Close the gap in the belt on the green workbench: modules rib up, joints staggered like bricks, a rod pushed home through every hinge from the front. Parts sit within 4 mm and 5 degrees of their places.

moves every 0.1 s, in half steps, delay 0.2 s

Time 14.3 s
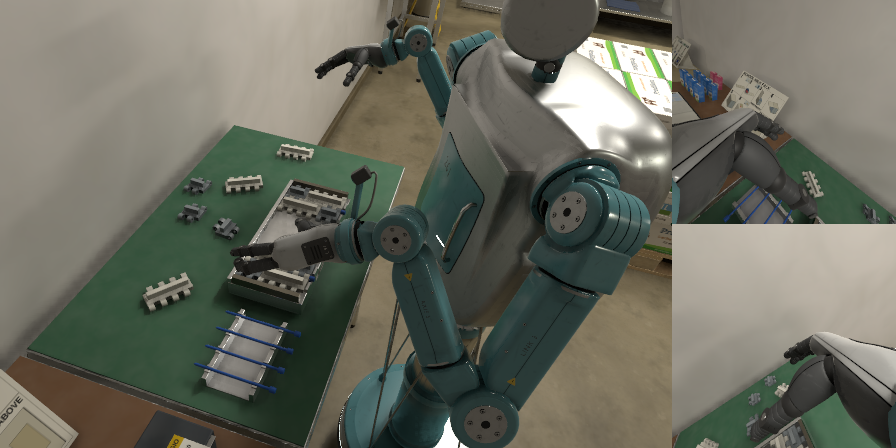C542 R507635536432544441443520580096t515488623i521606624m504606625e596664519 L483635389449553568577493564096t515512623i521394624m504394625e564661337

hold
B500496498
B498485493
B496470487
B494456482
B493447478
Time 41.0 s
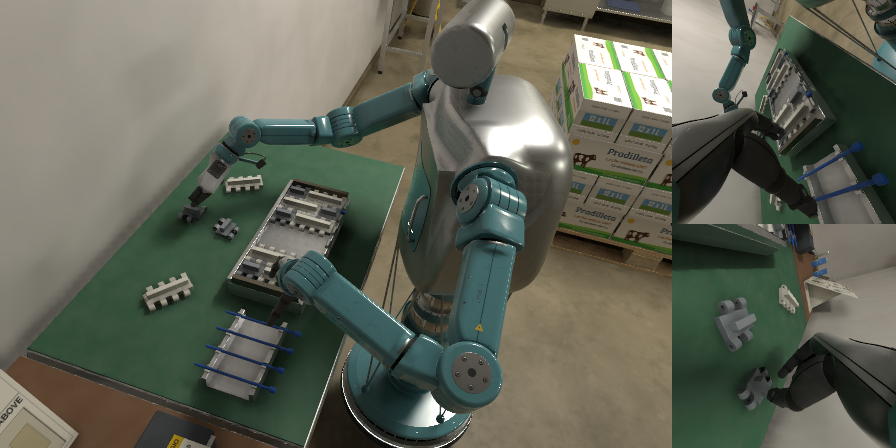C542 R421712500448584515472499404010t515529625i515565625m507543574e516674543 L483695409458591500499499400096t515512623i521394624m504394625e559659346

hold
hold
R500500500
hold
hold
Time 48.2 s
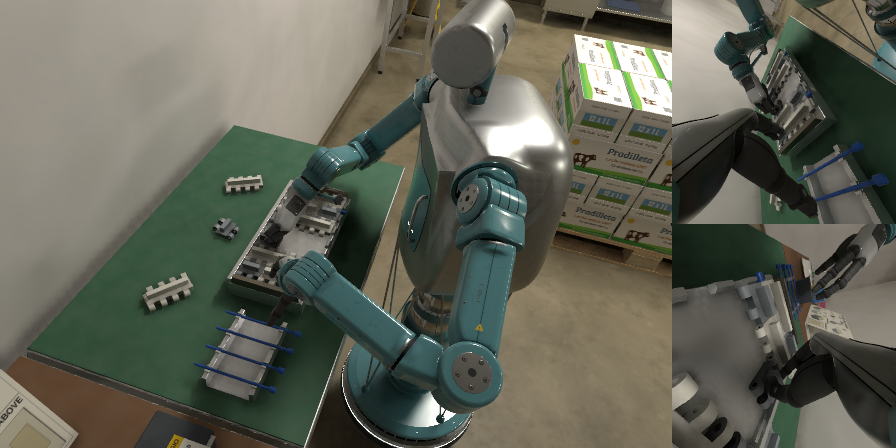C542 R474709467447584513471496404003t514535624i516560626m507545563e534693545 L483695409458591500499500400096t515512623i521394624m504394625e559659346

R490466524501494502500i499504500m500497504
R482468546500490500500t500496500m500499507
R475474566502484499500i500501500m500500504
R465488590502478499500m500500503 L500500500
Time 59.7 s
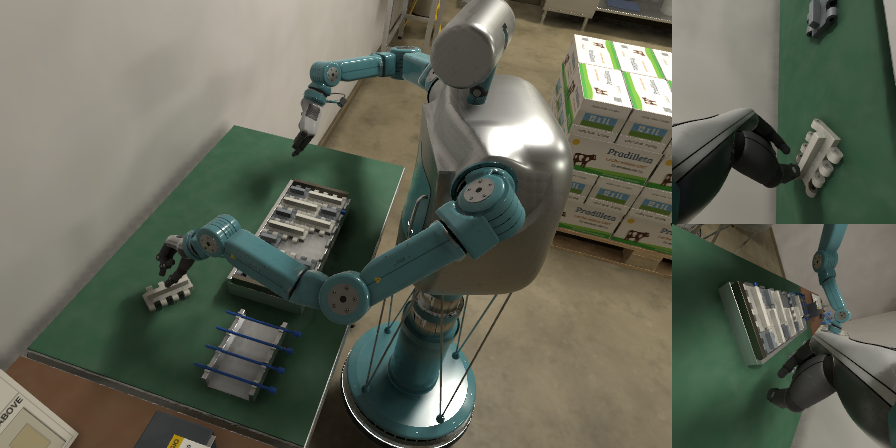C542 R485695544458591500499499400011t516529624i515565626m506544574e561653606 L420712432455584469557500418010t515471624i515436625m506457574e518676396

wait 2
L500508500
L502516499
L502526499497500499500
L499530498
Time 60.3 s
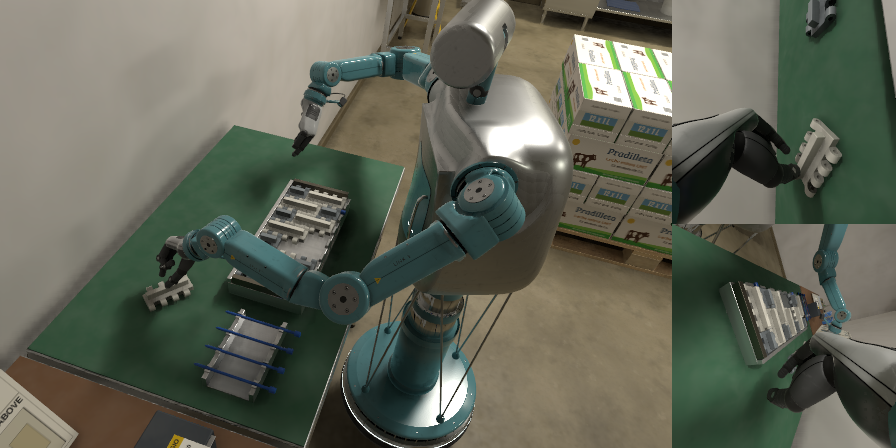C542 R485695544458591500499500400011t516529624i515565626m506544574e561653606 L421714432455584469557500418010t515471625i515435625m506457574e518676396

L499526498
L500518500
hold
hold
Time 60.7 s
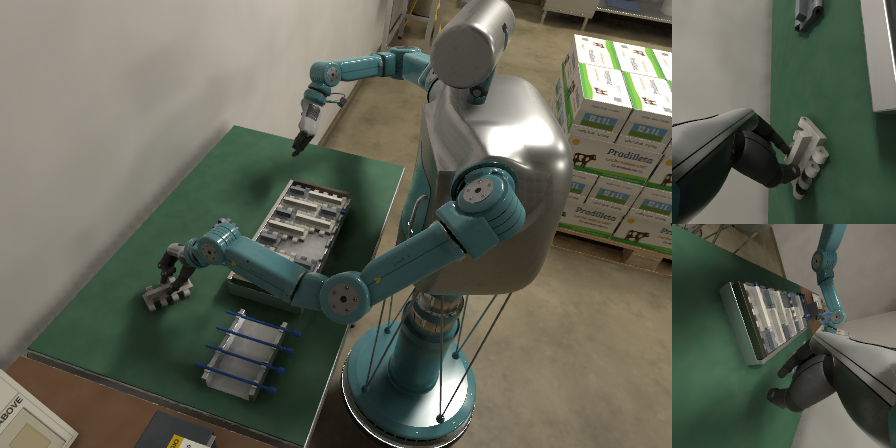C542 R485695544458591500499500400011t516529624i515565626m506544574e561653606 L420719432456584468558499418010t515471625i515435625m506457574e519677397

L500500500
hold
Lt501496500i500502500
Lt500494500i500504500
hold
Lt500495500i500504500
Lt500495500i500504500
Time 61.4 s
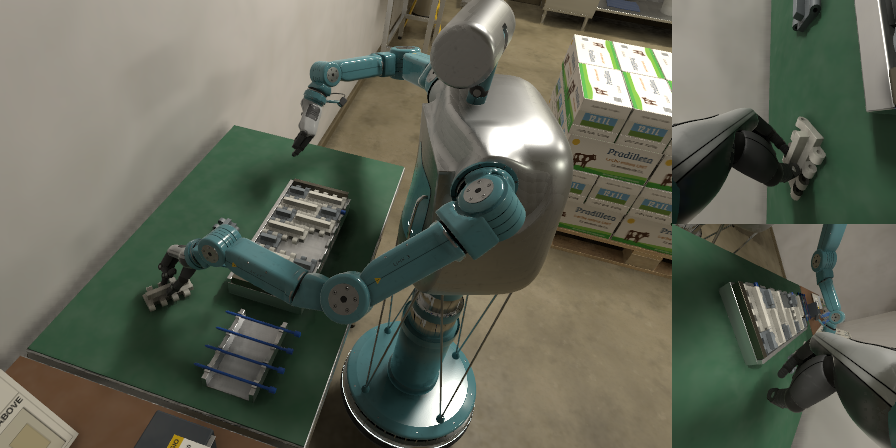C542 R485695544458591500499500400011t516529624i515565626m506544574e561653606 L420719432456584468557499418006t515468625i515437625m506457574e519677397

Lt500495500i500504500
Lt500497499i500502499
L500494500t501493497i501507497m500500498
L503486501t501488495i502511495m500500497
L510470506500504500500t501487495i502512496
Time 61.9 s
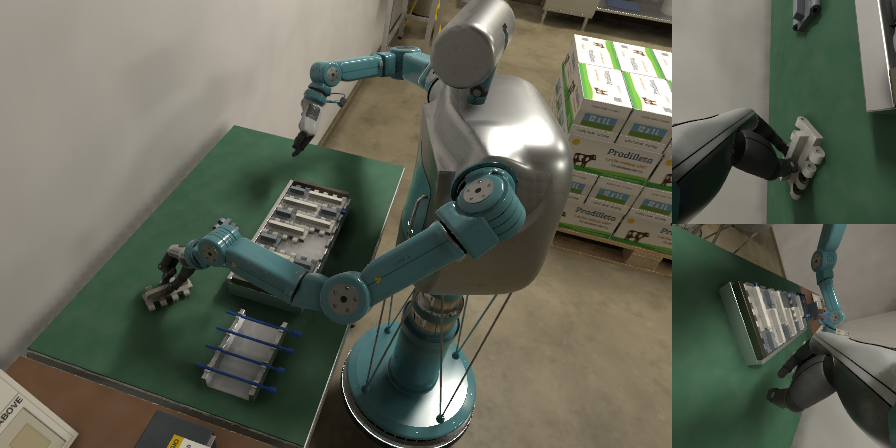C542 R485695544458591500499500400011t516529624i515565626m506544574e561653606 L420719432455584468558499418001t515464625i515440626m506457574e519677397

L523458508500508500500m500500497
L540444514500514500500m500500497
L556436522502518499500i502512496m500500497
L570434528502524499500m500500497
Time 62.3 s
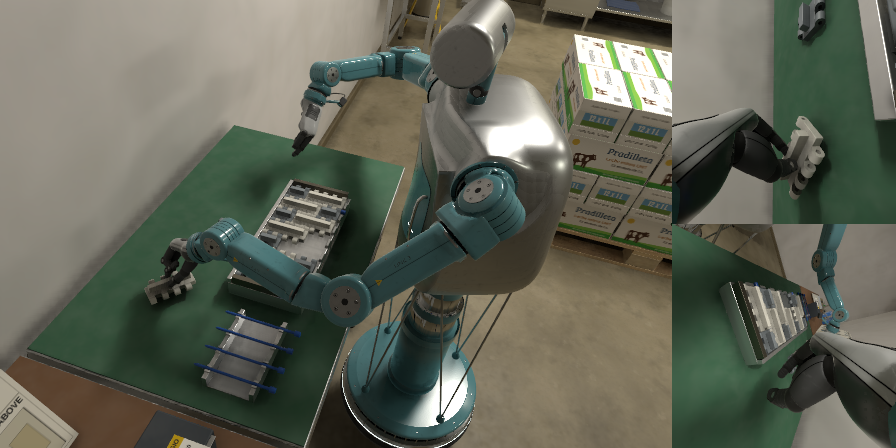C542 R485695544458591500499500400011t516529624i515565626m506544574e561653606 L423714433454584469555499417000t515463624i516441625m507457571e520677394

L581440531500528500500
L590456535499532498500t502489496m500500497
L596472536501534497500
L599486539501536497500m500500497
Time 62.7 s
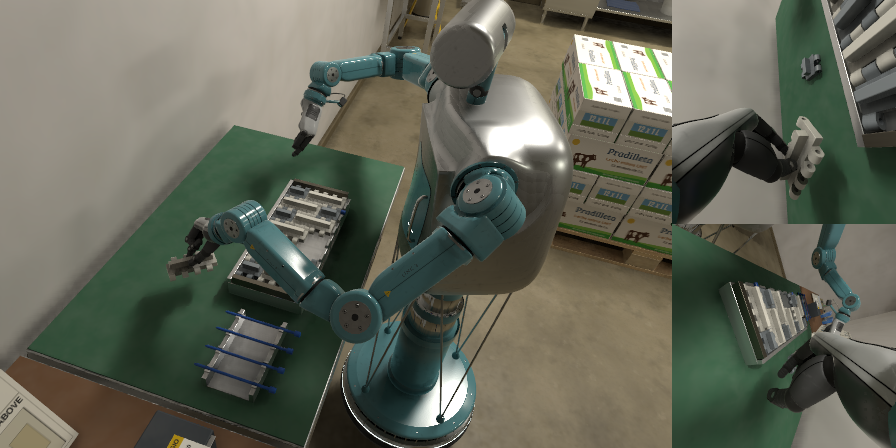C542 R485695544458591500499500400011t516529624i515565626m506544574e561653606 L437700439450583478541500409000t515462624i516441625m507456568e524677385

L603494541502538499500
L606502542499538498500
L606502542499538498500m500499498
L605502540502538499500
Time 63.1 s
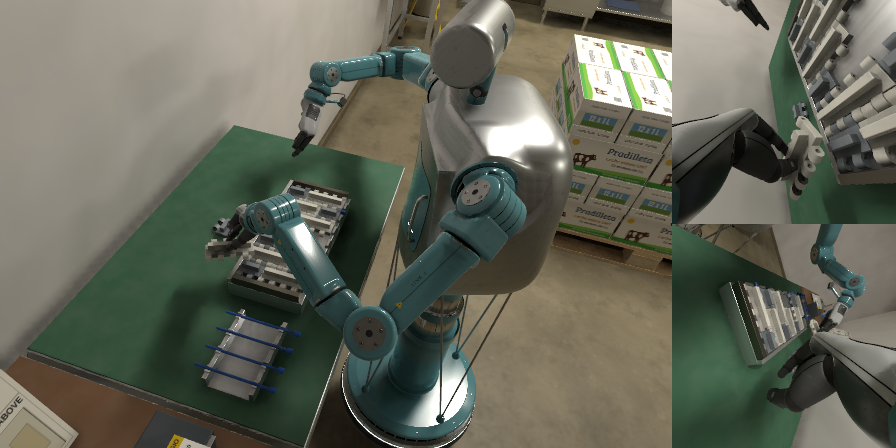C542 R485695544458591500499500400011t516529624i515565626m506544574e561653606 L457696447446584491516500401000t515463624i516441625m507456565e530678378

L603504541502538499500
L594512537501534497500
L579518532501530497500
R498500501 L558526523499522498500
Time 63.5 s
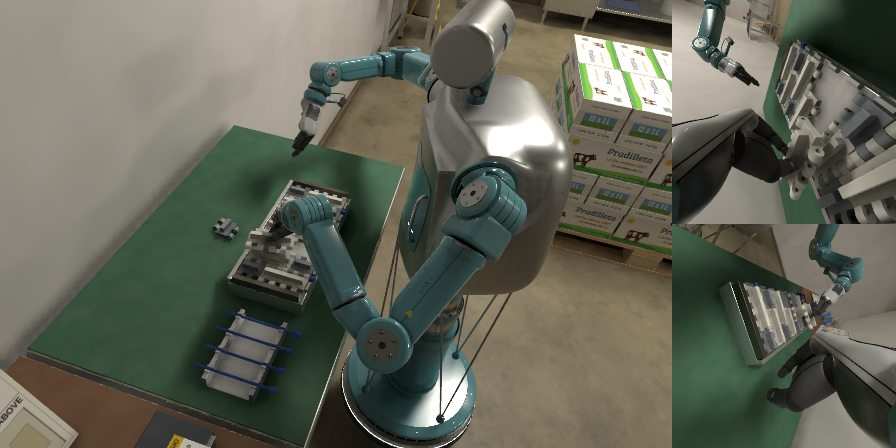C542 R485695543458591500499500400011t516529624i515565626m506544574e561653606 L482697457445583508486500401000t515463624i516441625m507455563e536680372

L536530516500514500500
L518526508
L505516502
L500508500
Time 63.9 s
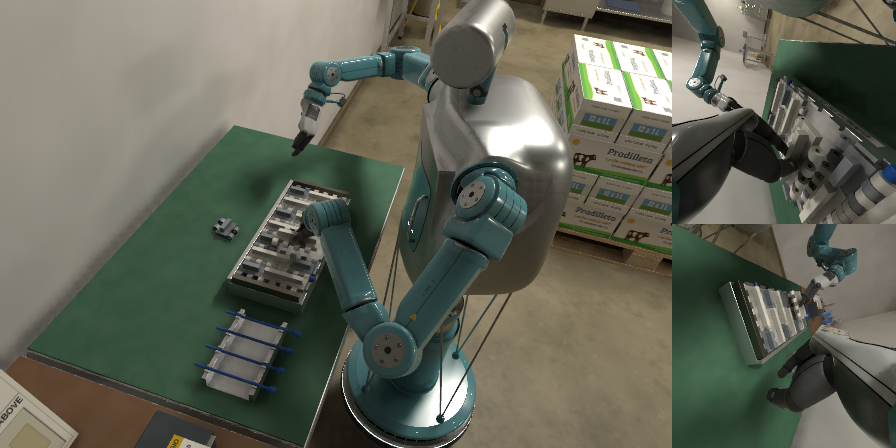C542 R484695544458591500499500400011t516529624i515565626m506544574e561653606 L493702462448584515472500404000t515463624i516441625m507455563e540682372

L500504500500502500500
hold
hold
hold
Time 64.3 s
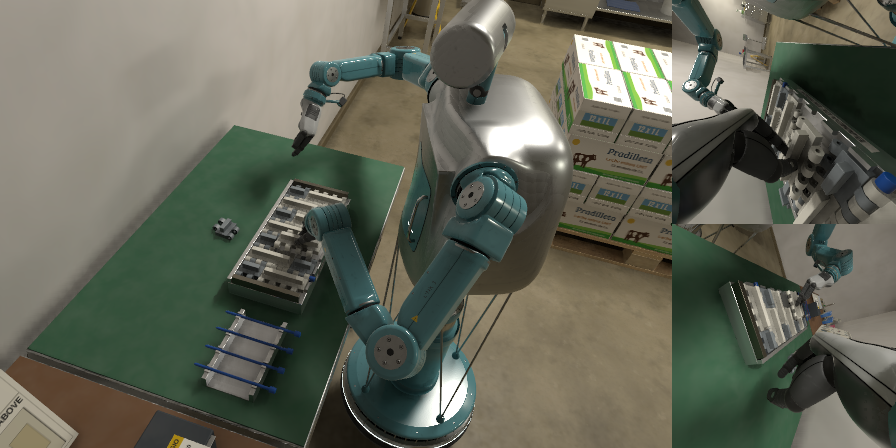C542 R484695544458591500499500400011t516529624i515565626m506544574e561653606 L493704462448584516471500404000t515463624i516441625m507455563e540682372

L500502500502500499500
L499506498505504497500
L499510494508504498500
L499510494
L499512498
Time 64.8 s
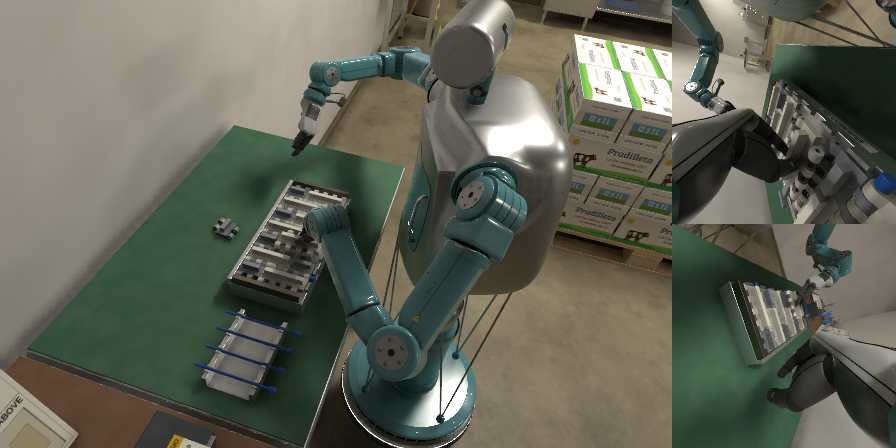C542 R484695544458591500499500400011t516529624i515565626m506544574e561653606 L493704462449584518470502405000t515463624i516441625m507455563e541682371

L501512502
L501512502
L500510500
L500510500
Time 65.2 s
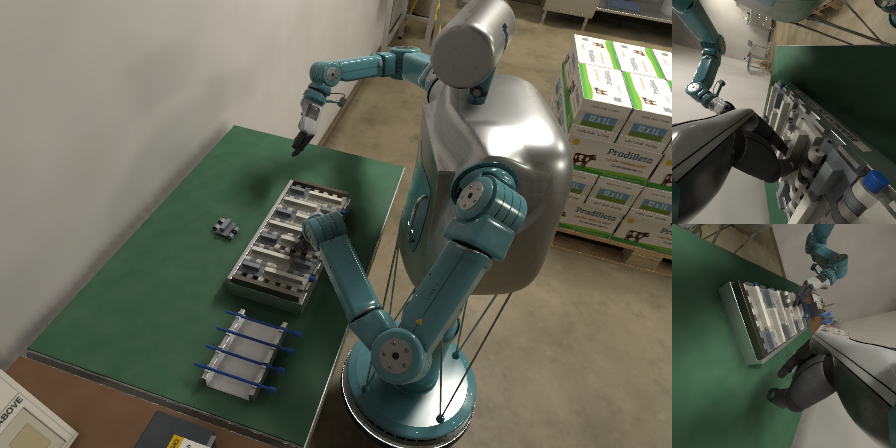C542 R484695544458591500499500400011t516529624i515565626m506544574e561653606 L493707461449584520469504405000t515463624i516441625m507455563e543683370

L500510500
L500508500
hold
hold
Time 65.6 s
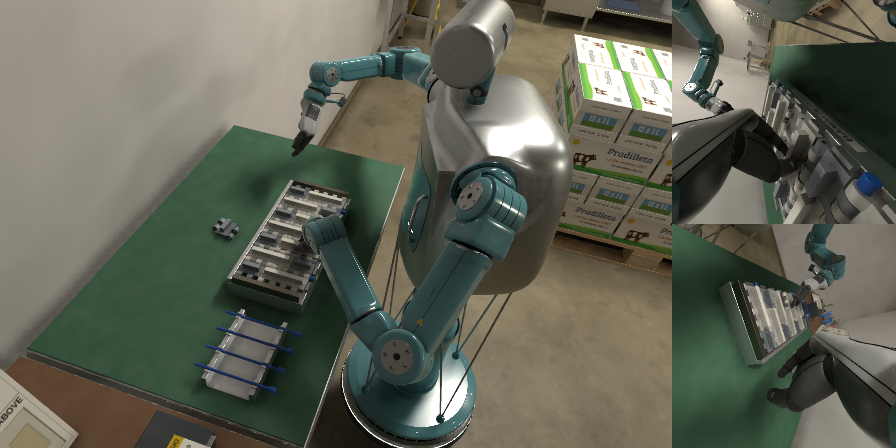C542 R484695544458591500499500400011t516529624i515565626m506544574e561653606 L493709461449584520469504405000t515463624i516441625m507455563e544683370

L500502500t501492498i502509497
Lt500497499i500503499
Lt500501500i500499500
L500500500t500501500
L500496500t500502500i500498500
L498488501t501502500i500498500
L493476504500496500500t500504500i499496500
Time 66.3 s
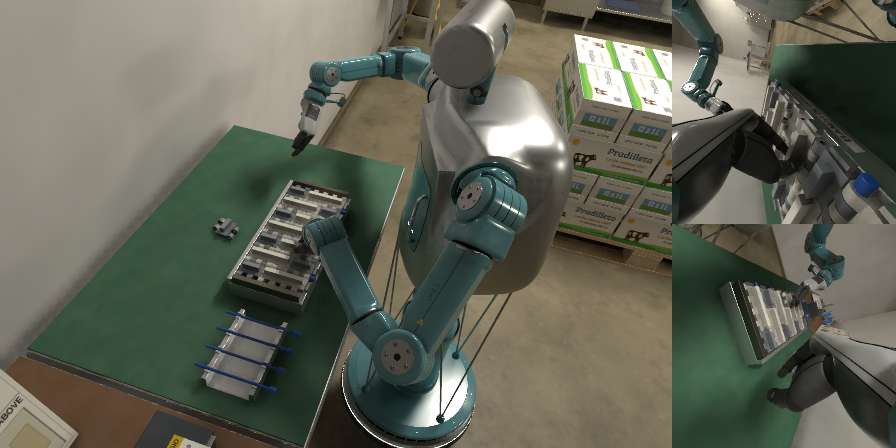C542 R484695544458591500499500400011t516529624i515565626m506544574e561653606 L493709461449584520469504405002t515465624i516439625m507455563e544683370

L486468508499488498500t500504500m500500501
L473468517499476498500t500504500i500499500m500501505
L459470525501464497500t500503500i500499500m500501504
L447478532501452497500m499501507
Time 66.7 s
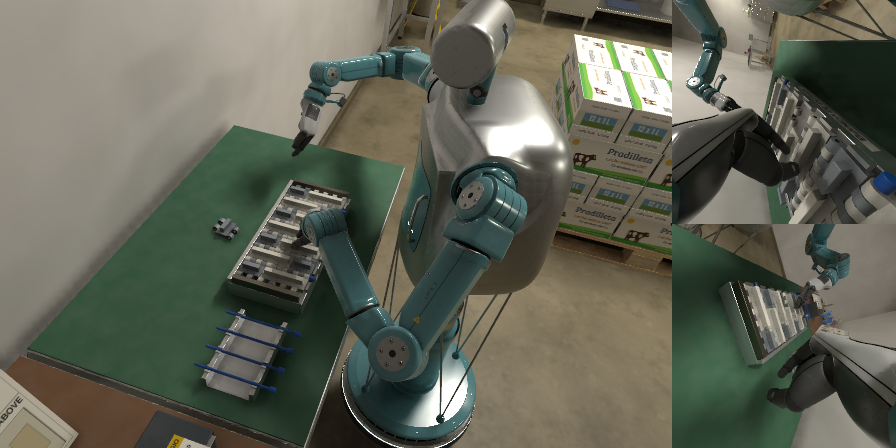C542 R484695544458591500499500400011t516529624i515565626m506544574e561653606 L491704462449584516475504403008t515468624i515436625m507455563e541683371

L438488537499444498500m499500505
L433496540499442498500
L431498540499440498500m500499503
L431504540499440498500m500500502
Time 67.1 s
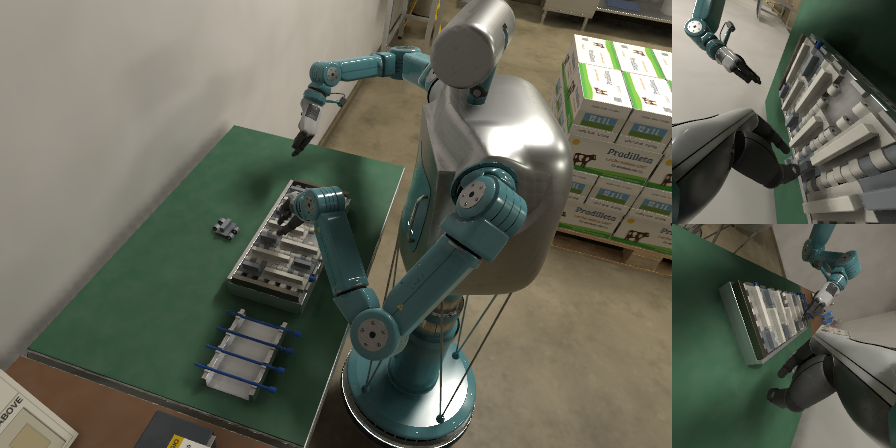C542 R484695544458591500499500400011t516529624i515565626m506544574e561653606 L479701469448585498511504401010t515471624i515435625m506457570e534687385

L429508541499440498500m500500502
L429516541499440498500m500500502
L429522541497440499500
L429532541497440499500e475470603
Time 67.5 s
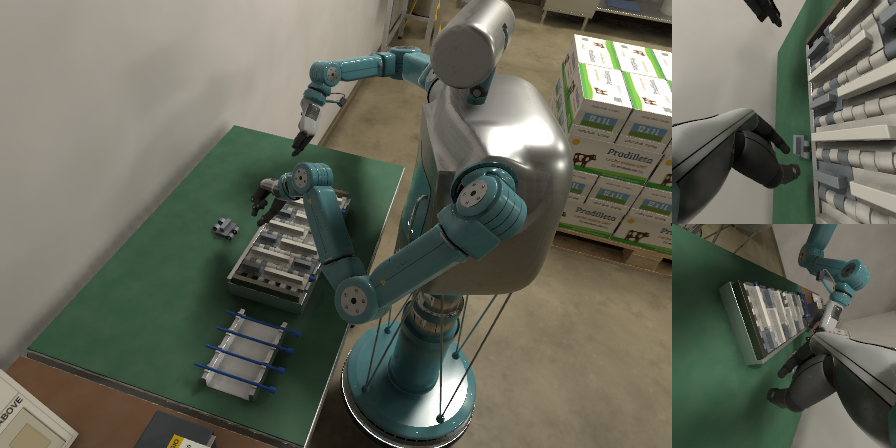C542 R484695544458591500499500400011t516529624i515565626m506544574e561653606 L465702476456587476552503415010t515471624i515435625m506457573e528689406

L430536539499442498500e464448591
L437536535499448498500e460434577
L447530527498456501500e466432571
L461524520498470501500e480446559
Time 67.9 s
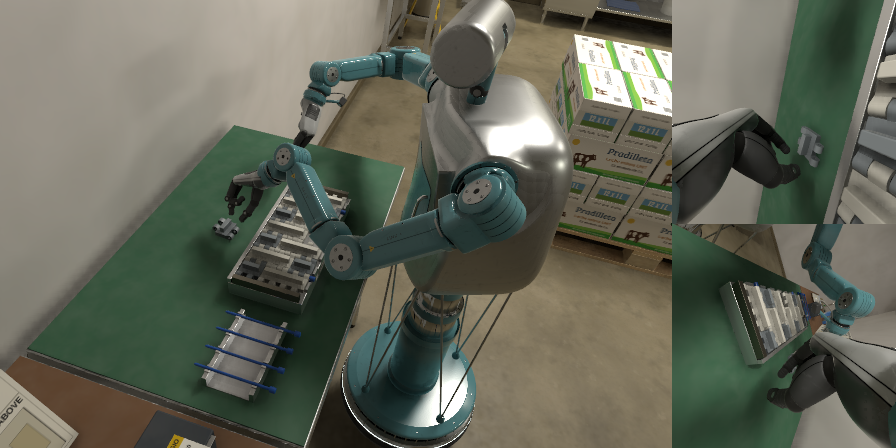C542 R484695544458591500499500400011t516529624i515565626m506544574e561653606 L449709485475587457586500449010t515471624i515435625m506456574e520679432

L474516510500482500500e491462542
L489508504502492499500
hold
L499502498501500502500
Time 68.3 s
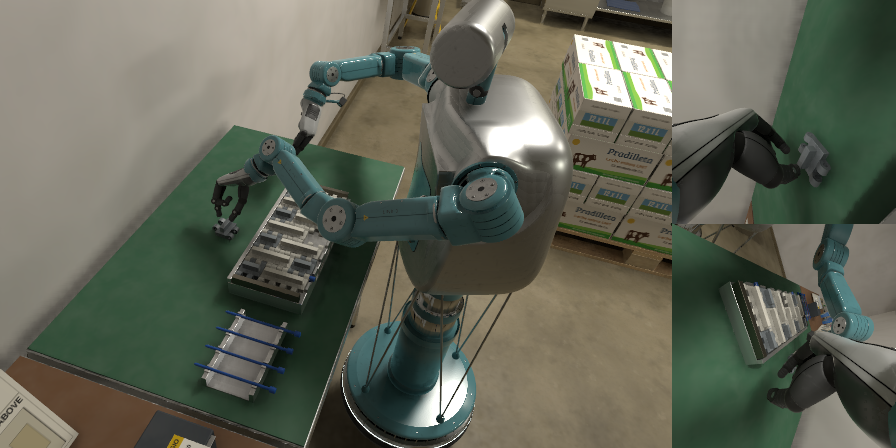C542 R484695544458591500499500400011t516529624i515565626m506544574e561653606 L444713488482586453593499463010t515471624i515435625m506456574e517671441

hold
hold
hold
L500506500
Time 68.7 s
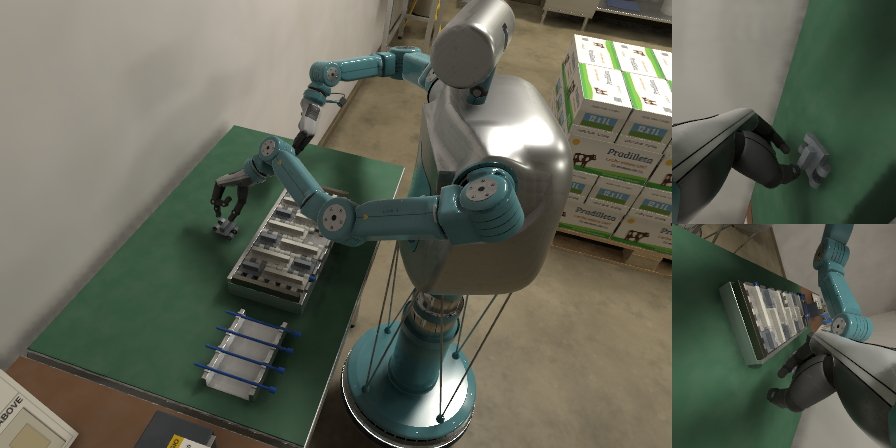C542 R484695544458591500499500400011t516529624i515565626m506544574e561653606 L444713488482587454593500463010t515471624i515435625m506456574e517670441

L499514498e496498500
L499524498e495494498
L498530497498498501500e496492500
L499526498e497494502
L500516500e498496501
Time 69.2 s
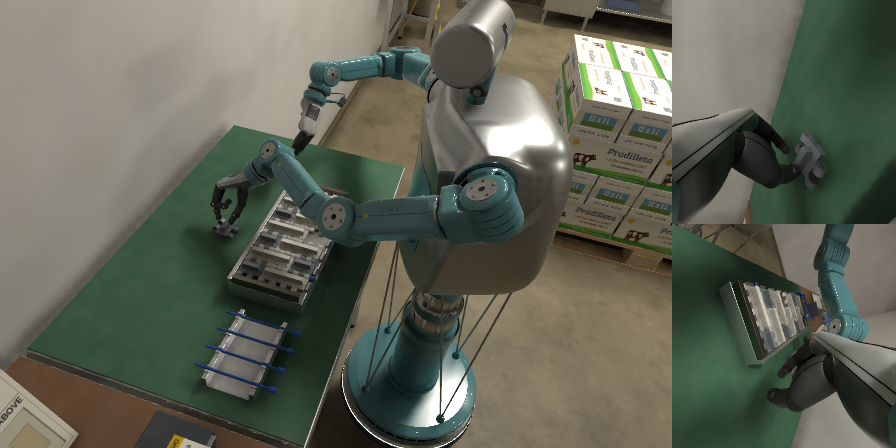C542 R484695544458591500499500400011t516529624i515565626m506544574e561653606 L443716487482587453593500463010t515471624i515435625m506456574e517670441

L500506500e497498499
hold
hold
hold
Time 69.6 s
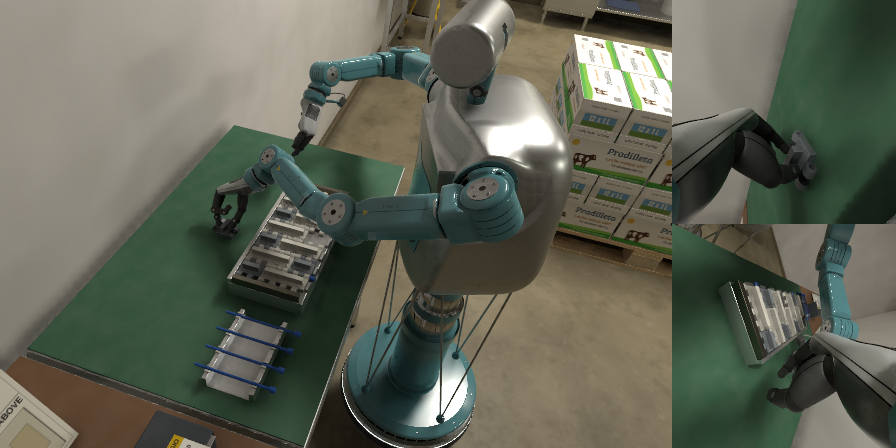C542 R484695544458591500499500400011t516529624i515565626m506544574e561653606 L443719487482586453593500464010t515471624i515435625m506456574e516669441

Lt500496500i500504500
hold
Li500504500
Lt500496500i500505500
hold
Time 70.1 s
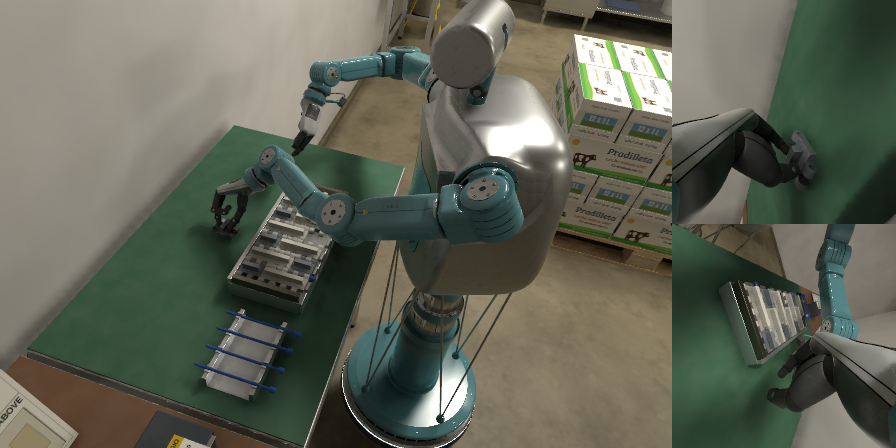C542 R484695544458591500499500400011t516529624i515565626m506544574e561653606 L443719487482586453593500464006t515468624i515437625m506456574e516669441

Lt500497500i501505500
Lt500501500i500502500
Lt500495498i501506498m500500499
Lt501490497i502510496m500500497
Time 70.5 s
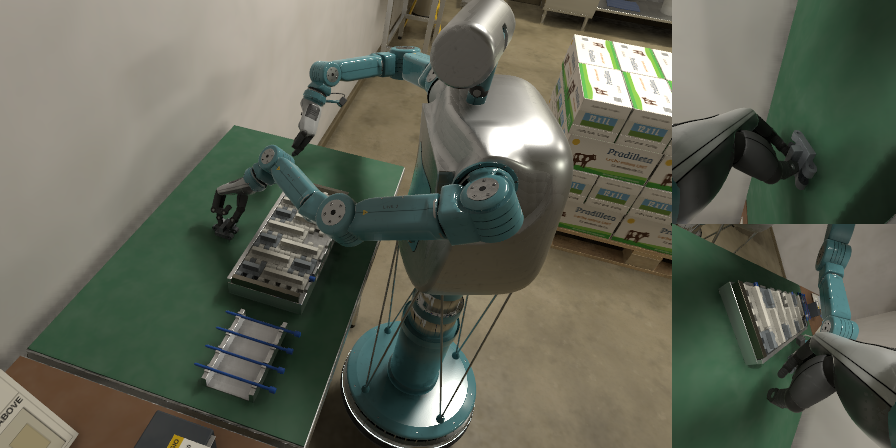C542 R484695544458591500499500400011t516529624i515565626m506544574e561653606 L443719487482586453593500464002t515466624i516441626m506456574e516669441

Lt501487495i502512495
L500498500t501488496m500500497
L500492500t501487496m500500497
L504478500500504500500m500500497e488492482
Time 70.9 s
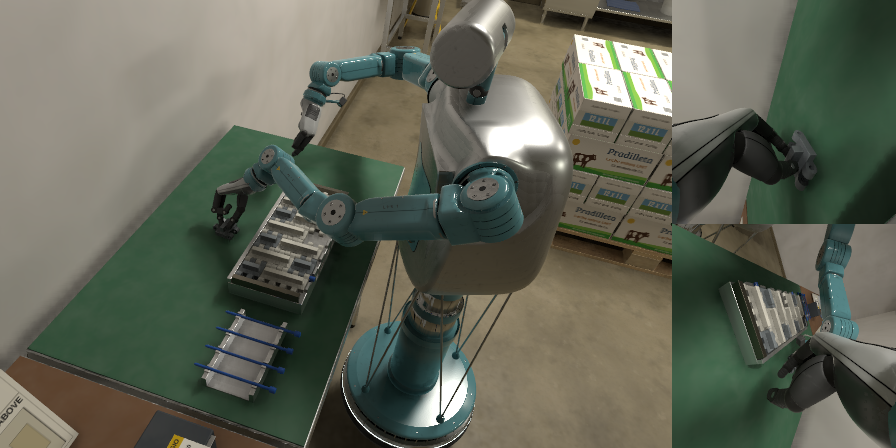C542 R484695544458591500499500400011t516529624i515565626m506544574e561653606 L443719487482586453593500464000t515465624i516443625m506456571e516669441

L514464497502510499500m500500497e479488459
L527448492500518500500e472482433
L543434487499530498500t501488496m500500497e466472414
L559432483499540498500e471474402
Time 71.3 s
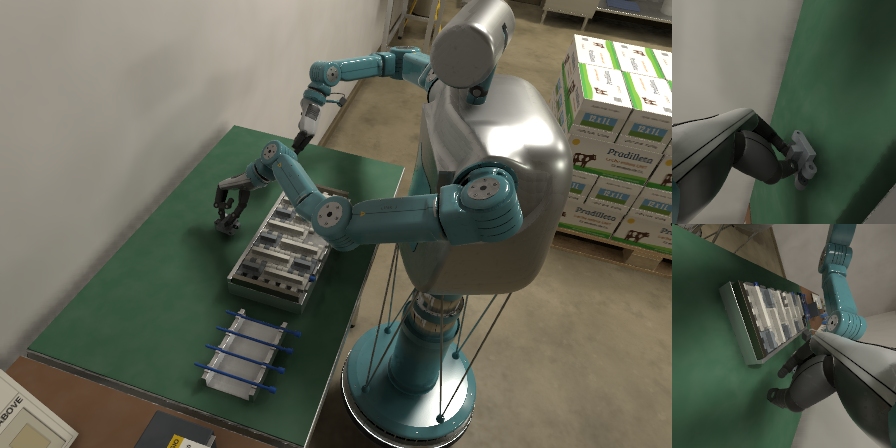C542 R484695544458591500499500400011t516529624i515565626m506544574e561653606 L445714487479586454591501459000t515464624i516443625m506456568e514668437

L571436479499546498500e483484400
L579448477499552498500m500500497e496492402
L582464475499556498500e508504407
L583480477501558497500e517510411
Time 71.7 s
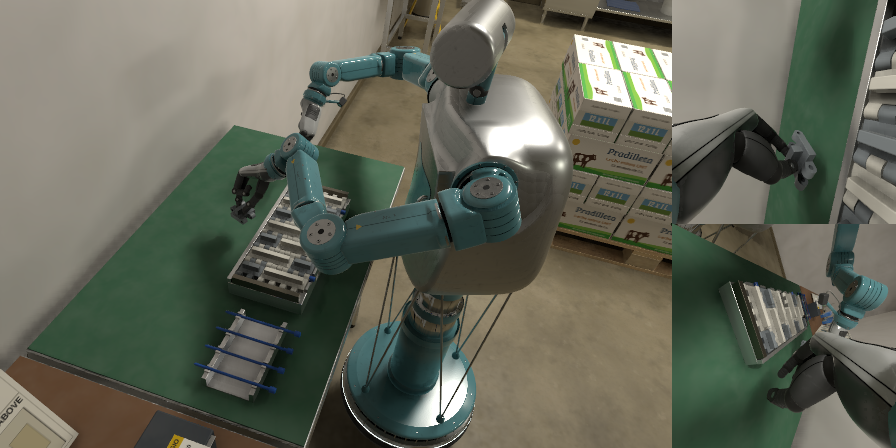C542 R484695544458591500499500400011t516529624i515565626m506544574e561653606 L458700484466586462575501434000t515464624i516443625m506456566e508663417

L585494476501558497500
L587498475499560498500
L587500475499560498500
L584500474499560498500
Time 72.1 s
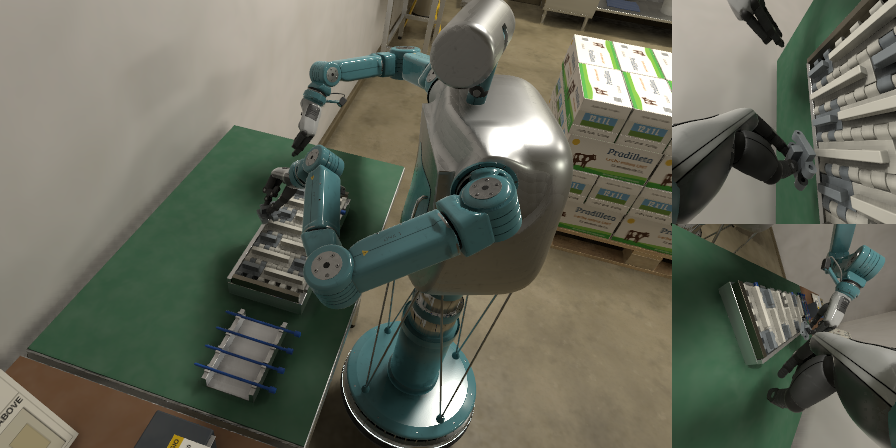C542 R484695544458591500499500400011t516529624i515565626m506544574e561653606 L475696479454586480541501409000t515464624i516443625m506456563e511665397

L584502474499560498500
L579506477501558497500
L569514480501552497500
L553522484500540500500
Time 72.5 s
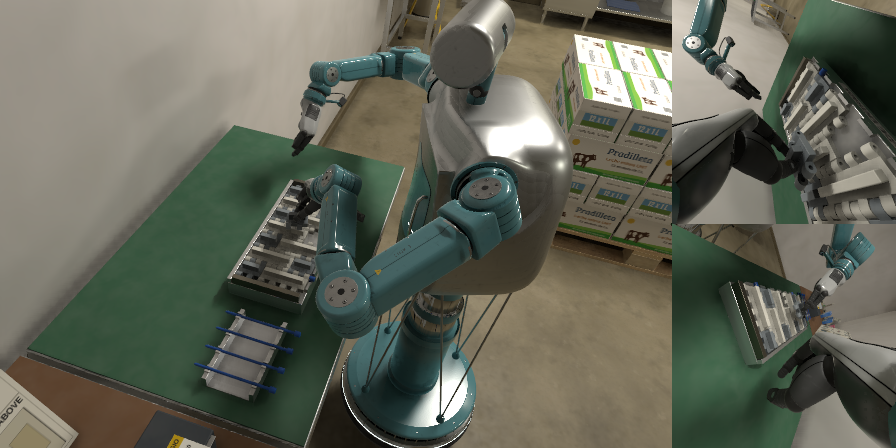C542 R484695544458591500499500400011t516529624i515565626m506544574e561653606 L493696474450586501498500400000t515464624i516443625m506456563e517662381

L537528489500528500500
L521528493501516497500
L508520498
L502512499500502500500
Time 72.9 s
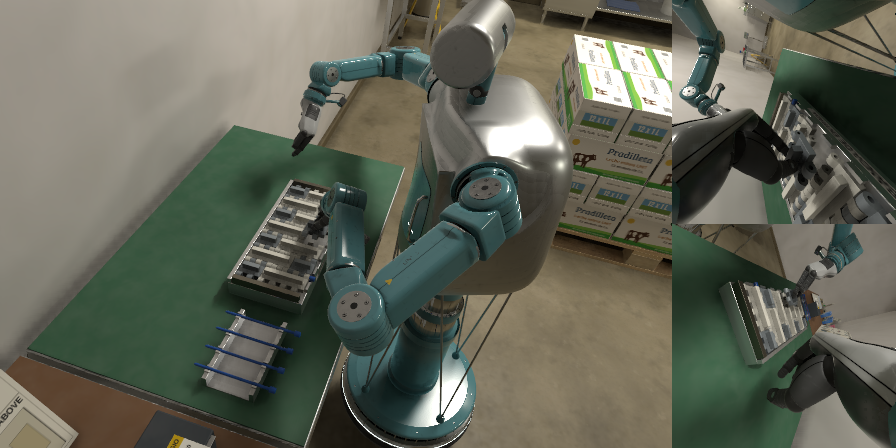C542 R484695544458591500499500400011t516529624i515565626m506544574e561653606 L503701472452587514473500404000t515464624i516443625m506456563e522661372

L500506500
hold
hold
hold
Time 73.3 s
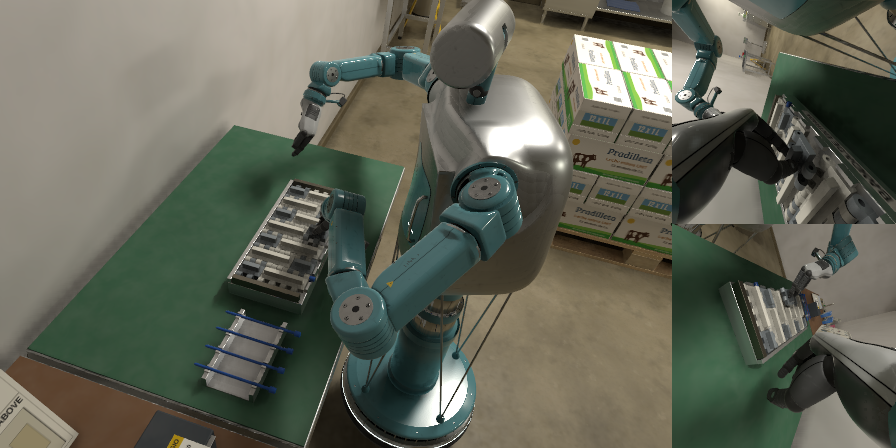C542 R484695544458591500499500400011t516529624i515565626m506544574e561653606 L504704472452587515471500404000t515464624i516443625m506456563e523662371

hold
L498502501502498499500
L498506501504496500500
L497510499504496500500t502488496m500499499
L497510499
L500512500
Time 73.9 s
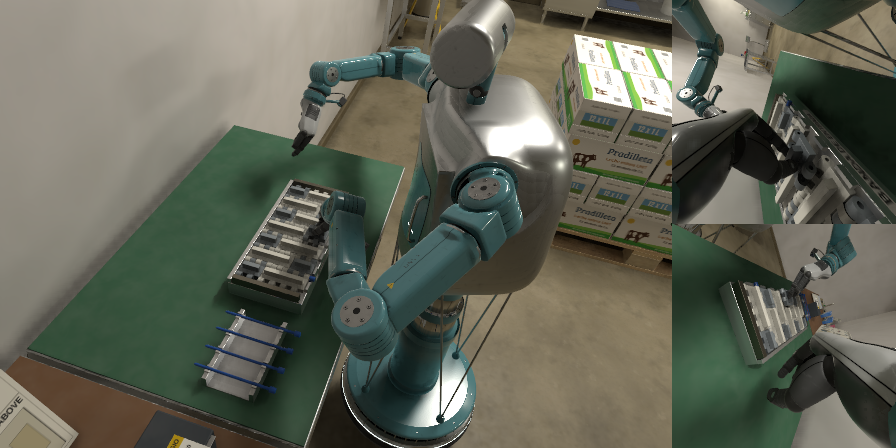C542 R484695544458591500499500400011t516529624i515565626m506544574e561653606 L503705472452587516473502404000t515464624i516443625m506456563e524663370

L500512500
L500512500
L500512500
L500512500
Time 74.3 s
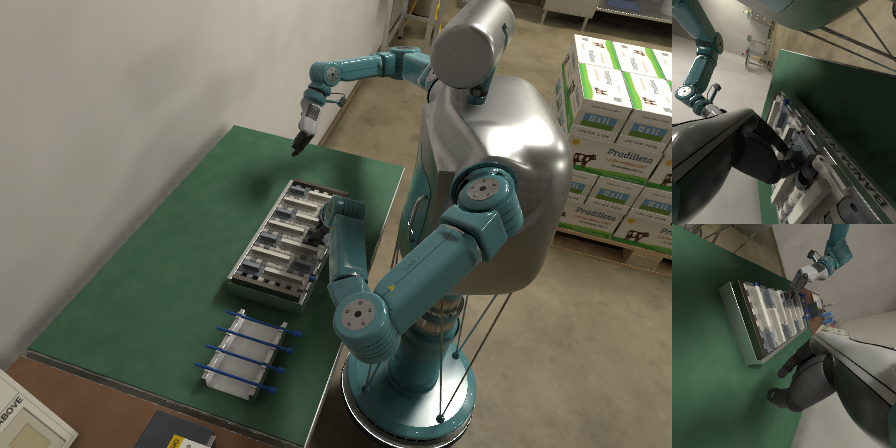C542 R484695544458591500499500400011t516529624i515565626m506544574e561653606 L503707472452586516473503404001t515464624i516443625m507455563e525664370

L500510500
L500506500
L500504500
hold
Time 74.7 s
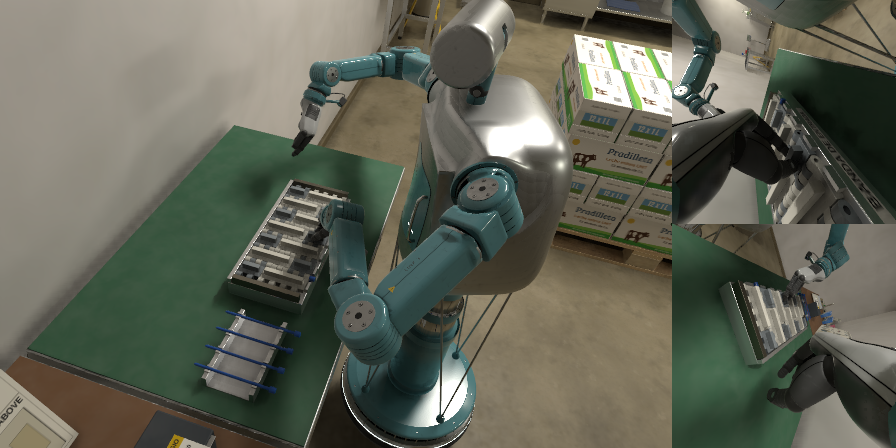C542 R484695544458591500499500400011t516529624i515565626m506544574e561653606 L503709472452587516473503404001t515464624i516443625m507455563e526665370

hold
L500502500t501494498i501506498
Lt501500500i500501500
Lt500501500i500499500
L500500500t500502500i500498500
L500496500t500502500i500498500
L500490500t500503500i499497500
L500478500t500503500e492482498
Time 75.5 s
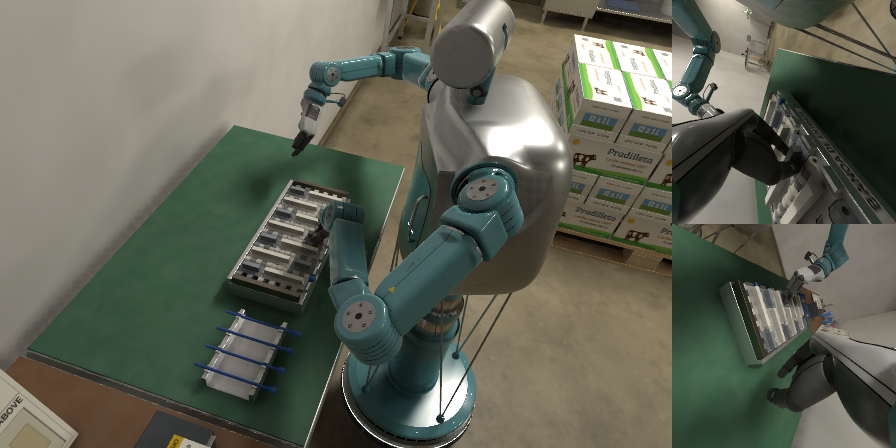C542 R484695544458591500499500400011t516529624i515565626m506544574e561653606 L503710472452587516473503404004t515466624i516440625m507455563e526665370

L500466500i499497500m500501504
L500460500t500502500i500497500
L500460500m500501508
L500466500m500500505
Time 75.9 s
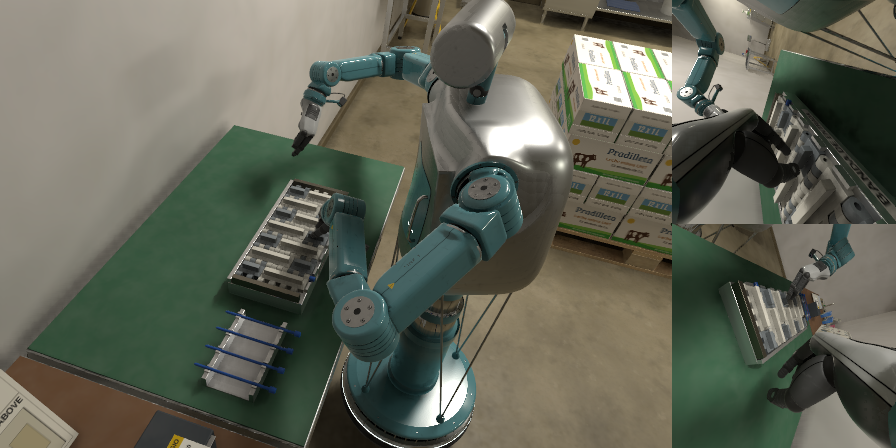C542 R484695544458591500499500400011t516529624i515565626m506544574e561653606 L503704472452586516473503404008t515469624i515437625m507456564e524662370

L500474500t500501500m500500503
Lm500500502
L500496500m500500502
hold
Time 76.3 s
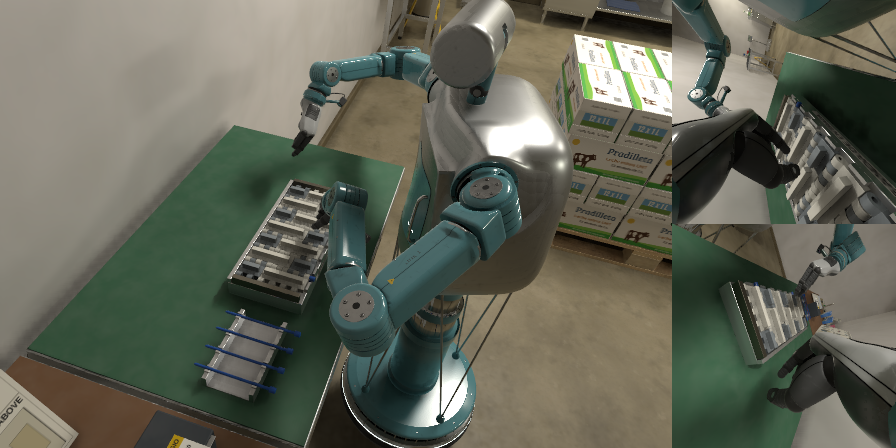C542 R484695544458591500499500400011t516529624i515565626m506544574e561653606 L503698472452586516473503404010t515470624i515435625m507456570e523659370

Lm500500502
Lm500500502 B500501499
B497508493
Lm499500502 B491519482
B485532470
B480543460
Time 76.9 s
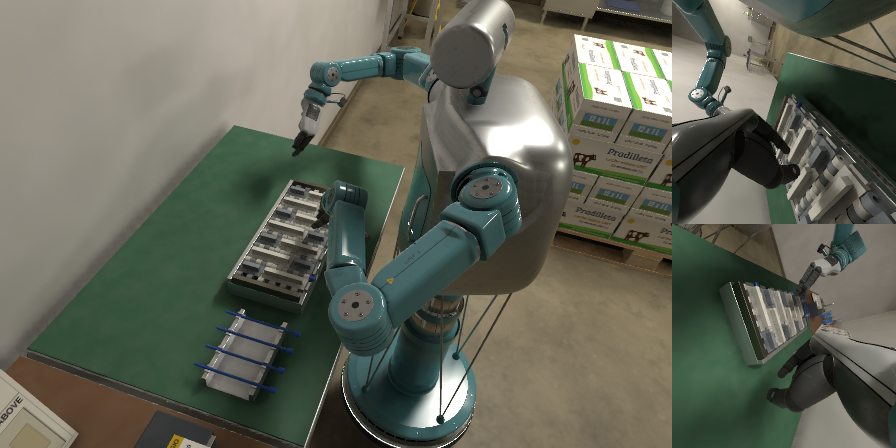C542 R485696544458591500498500400011t516529624i515565626m506544574e563653605 L503698472453587516472502404010t515471624i515435625m507456573e522658370

B477551454
B476554450
B477553451
B479548455
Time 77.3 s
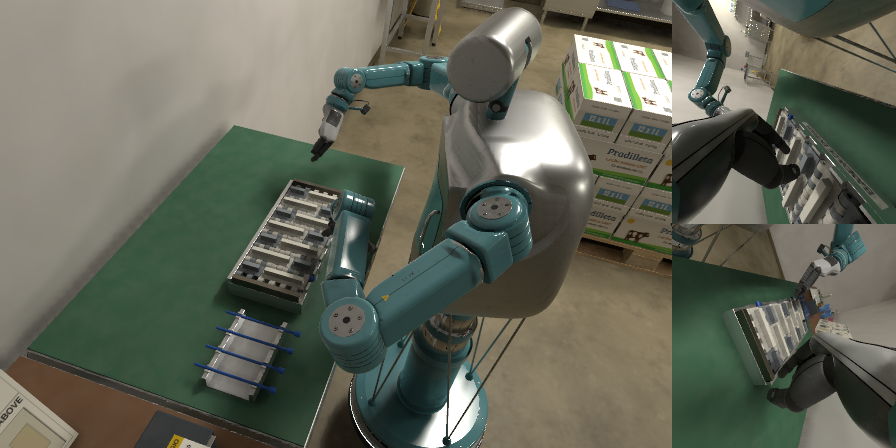C542 R501695538458591505487500401011t516529624i515565626m506544574e585653591 L511697464455587521462503408010t515471624i516435625m506456574e518658361

B483540462
B487529472
B492516484
hold
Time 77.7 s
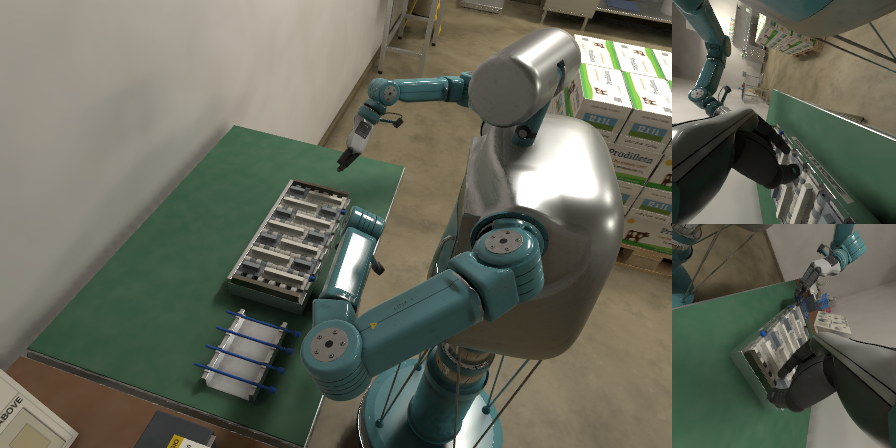C542 R519695528459591511474500404011t516529624i515565626m506544574e610653569 L519697453458586528449503414010t515471624i516435625m506456574e511658351

hold
hold
hold
hold
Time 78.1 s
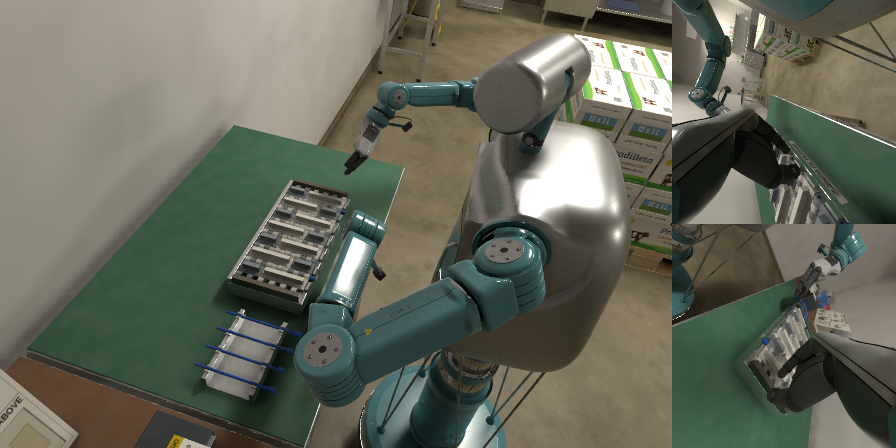C542 R523695526459591512471500404011t516529624i515565626m506544574e614653564 L520697452459587529447503415010t515471624i516435625m506456574e510658349

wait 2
Lt500501501i499498501
Lt500509502i499489502
Lt500523503i499475502
Lt501533500i500466499
